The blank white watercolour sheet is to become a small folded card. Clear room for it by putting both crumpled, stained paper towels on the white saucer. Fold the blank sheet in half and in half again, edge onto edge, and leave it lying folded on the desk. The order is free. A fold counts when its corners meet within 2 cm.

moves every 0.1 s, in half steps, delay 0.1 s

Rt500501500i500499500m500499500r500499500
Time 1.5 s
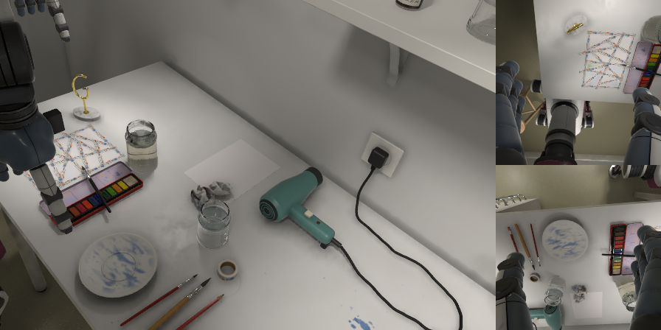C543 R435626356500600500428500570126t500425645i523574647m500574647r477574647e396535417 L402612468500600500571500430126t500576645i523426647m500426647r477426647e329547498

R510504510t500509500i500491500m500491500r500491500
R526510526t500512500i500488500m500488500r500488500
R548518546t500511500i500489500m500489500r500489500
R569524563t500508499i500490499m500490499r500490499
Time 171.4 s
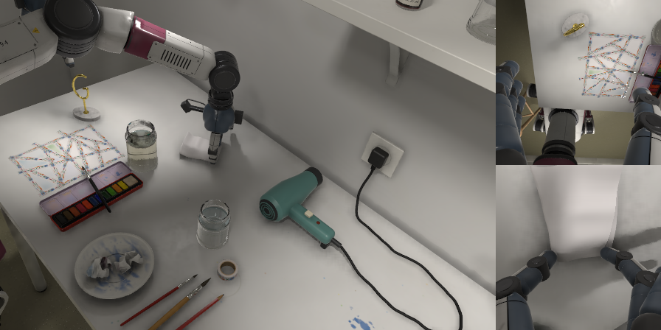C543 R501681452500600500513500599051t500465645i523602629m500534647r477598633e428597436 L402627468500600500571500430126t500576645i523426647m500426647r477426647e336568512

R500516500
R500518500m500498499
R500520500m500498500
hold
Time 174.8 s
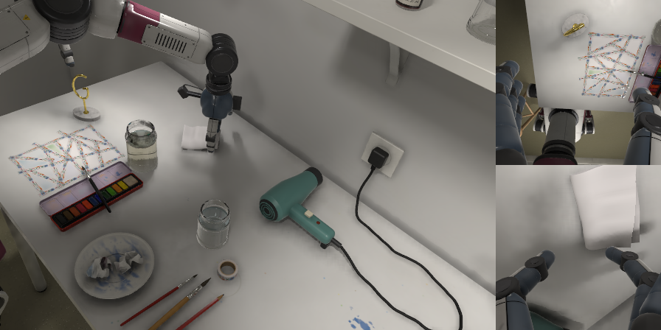C543 R498668454501600500513500599057t500463645i523603629m500537646r477602629e422589438 L402627468500600500571500430126t500576645i523426647m500426647r477426647e336568511

R489484505
R494494501
hold
hold
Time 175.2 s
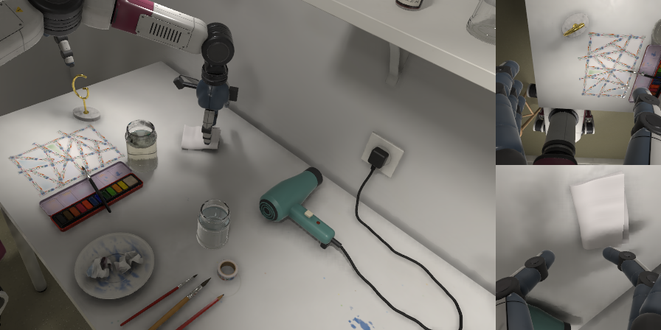C543 R497665454500600500513500599056t500463645i523603629m500537646r477602629e421587439 L402627468500600500571500430126t500576645i523426647m500426647r477426647e336568512

hold
Rt500498501i500498502m500501501r500499501
Rt500489503i500492507m500510503r500493506
Rt500478504i500482513m500522503r500482513
Rt500469500i500478514m500532500r500476515
Rt500472497i500480511m500524498r500478512
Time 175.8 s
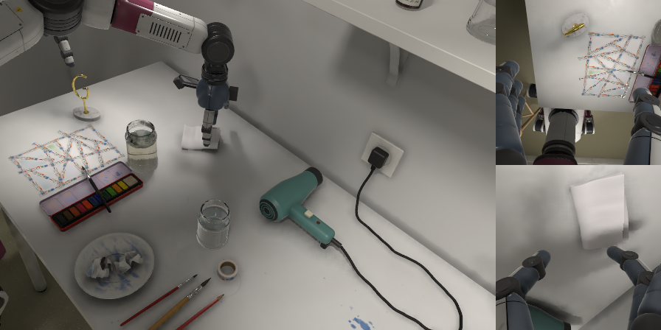C543 R497665454500600500513500599084t500449648i523592638m500551650r477592637e421587439 L402627468500600500571500430126t500576645i523426647m500426647r477426647e336568512

Rt500480497i500486507m500517497
Rt500488497i500492503
hold
Rt500498499
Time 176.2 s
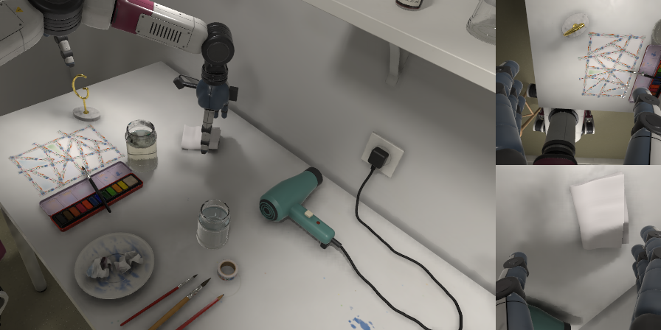C543 R497665454500600500513500599126t500425646i523574646m500573647r477574646e421587439 L402627468500600500571500430126t500576645i523426647m500426647r477426647e336568512

R501502488497498500500
R500504468492490501500
R499506448489484502500
R499508438486482502500
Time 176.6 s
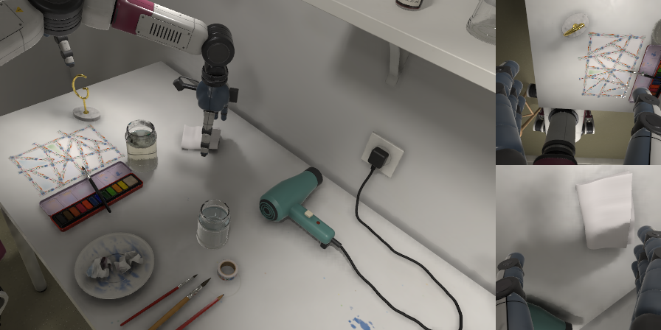C543 R497666450500600496508504600126t500424645i523574646m500574647r477574646e421587438 L402627468500600500571500430126t500576645i523426647m500426647r477426647e336568512

R500512444487484501500
R500524458490488500500
R498532474493494500500e506508499
R499534487e506510499
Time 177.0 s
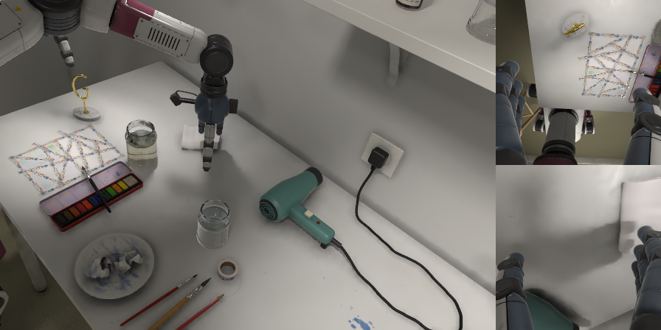C543 R497669439500599489498511599126t500424645i523574646m500574647r477574646e421588438 L402627468500600500571500430126t500576645i523426647m500426647r477426647e336568512

R502530494
R501526498
R500522503
R499516504
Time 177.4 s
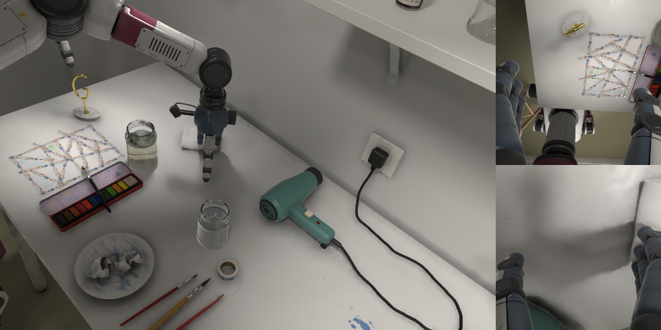C543 R497675438500599488498512599126t500424645i523574646m500574647r477574646e422590438 L402627468500600500571500430126t500576645i523426647m500426647r477426647e336568512

R499516504
R499518504
R499516504
hold
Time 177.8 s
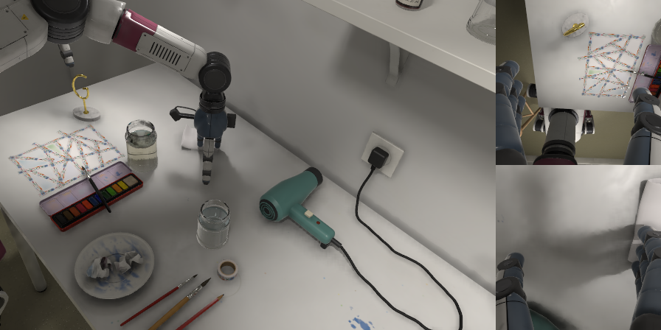C543 R497678439500599489498511599126t500424645i523574646m500576646r477574646e423592438 L402627468500600500571500430126t500576645i523426647m500426647r477426647e336568512

hold
Rm500497501
hold
R500508500i500500501
R500512500m500497501
R498518499m500496501
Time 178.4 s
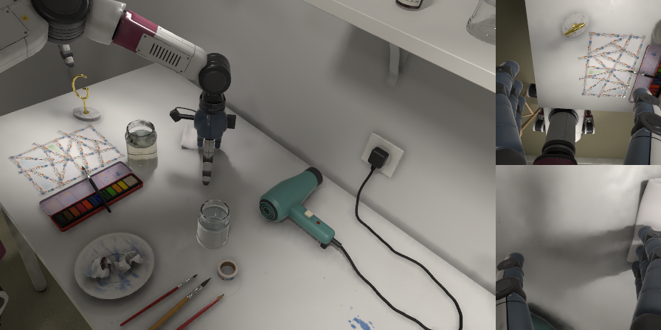C543 R497678439500599490498510599126t500424645i523574647m500576646r477574646e423592438 L402627468500600500571500430126t500576645i523426647m500426647r477426647e336568512

R500522497
R500524497m500495502r500499501
R500526497m500494503
R498528499m500493503
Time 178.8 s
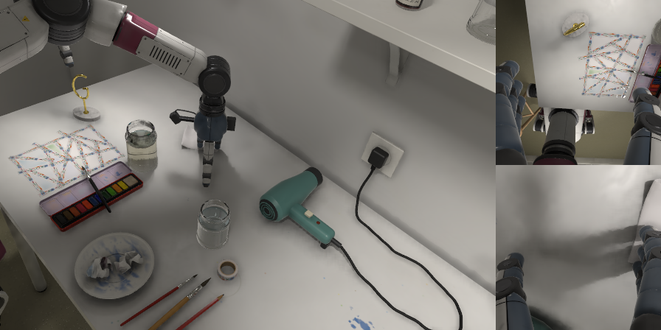C543 R497679439500600492498508600126t500424645i523576646m500578645r477576646e424592438 L402627467500600500571500430126t500576645i523426647m500426647r477426647e336568512

Ri500497501m500492504r500497501
Ri500496501m500491504
Rm500490504r500497501
R498524499i500496501r500497501
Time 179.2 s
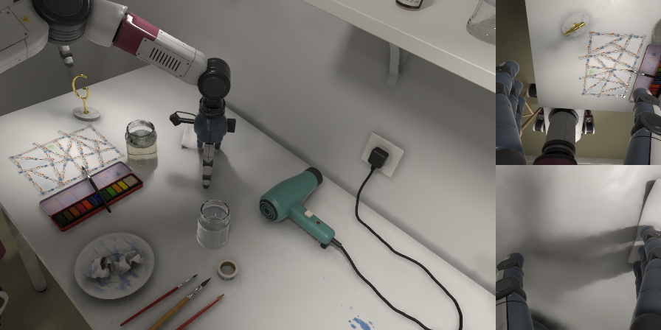C543 R497680439500600493497507600126t500424645i523576646m500577646r477575646e424592437 L402627467500600500571500430126t500576645i523426647m500426647r477426647e336568512

Rm500490503r500497501
R498516499t500509500i500489501m500487501r500490500
R498504499t500512500i500485501m500485501r500487500
R498492499t500511499m500485501r500487500
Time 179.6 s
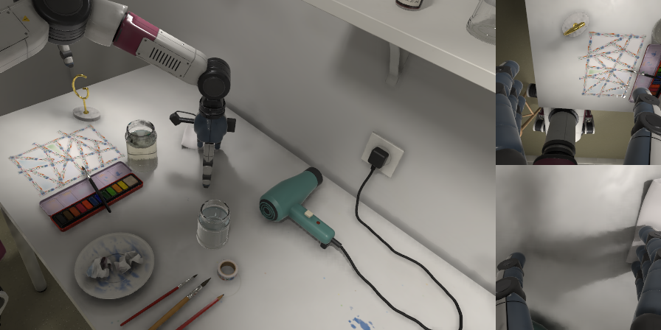C543 R497679440500600493498507600123t500431646i523571645m500572645r477569646e424591438 L402627468500600500571500430126t500576645i523426647m500426647r477426647e336568512

R500482497t500509499i500485501m500484501r500487500
R499472504490492500500t500507499i500486501m500485501r500487500
R497458518494482501500t500506500i500487500m500485501r500487500
R497454529497468500500t500505500i500487500m500486501r500487500
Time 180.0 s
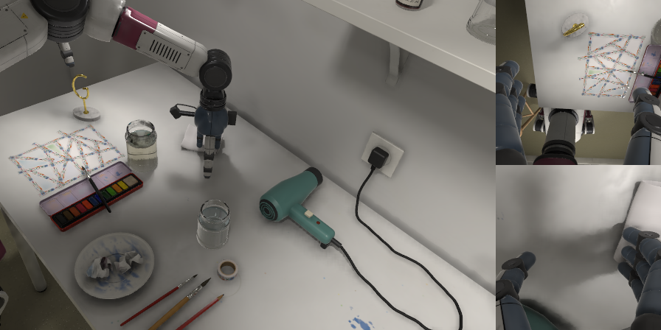C543 R497672442500599489489511599094t500441645i523552646m500552646r477551646e422589439 L402627468500600500571500430126t500576645i523426647m500426647r477426647e336568512

R496458534500454503500t500505500i500489500m500489500r500494500
R493474531501442506500t500507500i500494500m500495500r500494500
R492486526501436506500t500509500i500497500m500496500
R488496524501432506500t500511499e498482496
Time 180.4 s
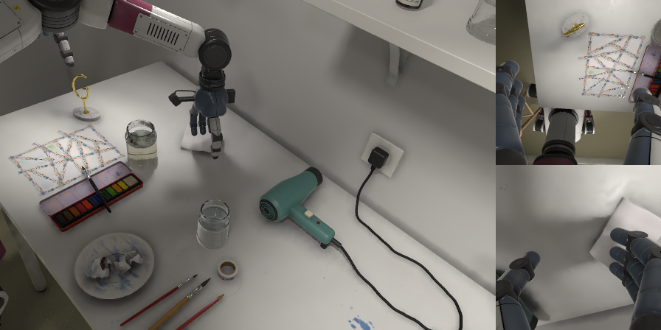C543 R495666448502600491449509585079t500448645i523544646m500544646r477544646e420585439 L402627468500600500571500430126t500576645i523426647m500426647r477426647e336568511

R490500522501432506500t500503500i500497500m500496500r500497500
R491502520503432507500t500513500i500491500m500491500r500492500
R489502519501432508500t500504500i500499500m500500501r500500501
R489500519503432507500t500512499i500496500m500496500r500495500
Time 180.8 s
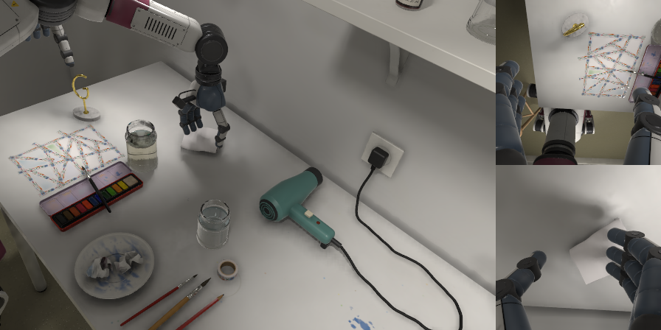C543 R493666452501600492417505555065t500456645i523539646m500539647r477539646e419582438 L402627468500600500571500430126t500576645i523426647m500426647r477426647e336568511

R489502519501432506500t500499500i500504500m500504500r500504500
R490502518501436506500
R490502518501444506500
R494500513502458504500
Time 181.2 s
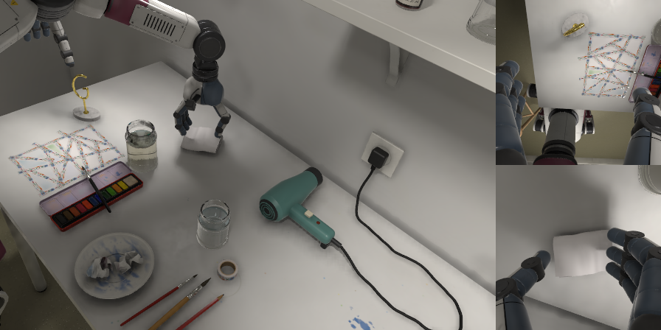C543 R491666456500600494400501508068t500456645i523542646m500542647r477543646e419581437 L402627468500600500571500430126t500576645i523426647m500426647r477426647e336568512

R496502509500472503500e506494492
R498502503500484503500
hold
hold
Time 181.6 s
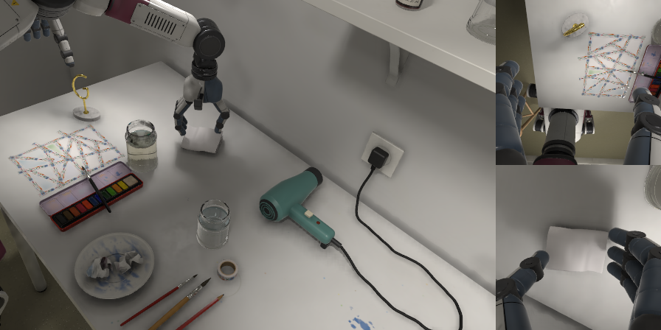C543 R490666457500600494400500498069t500456645i523542646m500542647r477543646e420580436 L402627468500600500571500430126t500576645i523426647m500426647r477426647e336568511

hold
R501516506503522502500t500501500i500499500m500499500r500499500
R503532510508540506500
R503544510510542507500
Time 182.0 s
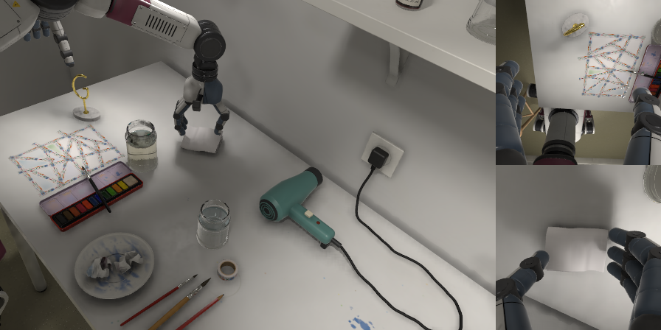C543 R490670458496600498401497516068t500456645i523542646m500542647r477542646e422582436 L402627468500600500571500430126t500576645i523426647m500426647r477426647e336568511

R504544508507532505500
R503538507504516501500
R500536503
R500530503
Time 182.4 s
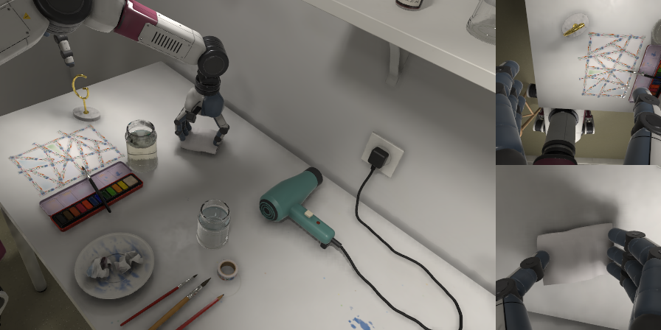C543 R491677459495600501404495526068t500456645i523542646m500542647r477542646e424587436 L402627468500600500571500430126t500576645i523426647m500426647r477426647e336568511

R500524503500500500500
R502514501
R500510500
hold
